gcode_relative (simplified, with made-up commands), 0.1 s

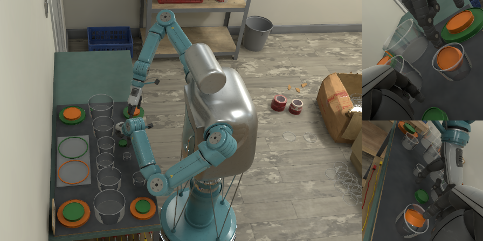R 363 -213 81, 1 1 -100, 50 87 1, 57, tips 16 -2 125, 15 96 126, 6 43 74. L 431 -78 38, 1 -2 -100, -50 87 -2, 42, tips 16 -7 125, 15 -86 125, 6 -44 74. Base. Camera 565 1296 1515, -20 -69 -69, -98 19 10

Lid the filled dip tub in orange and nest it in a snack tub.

T1 G91 G1 X0.2 Y2.8 Z-3.0 A0.0 B0.0 C0.0 S57.3
T2 G91 G1 X0.0 Y0.0 Z0.0 A0.0 B0.0 C0.0 S41.8
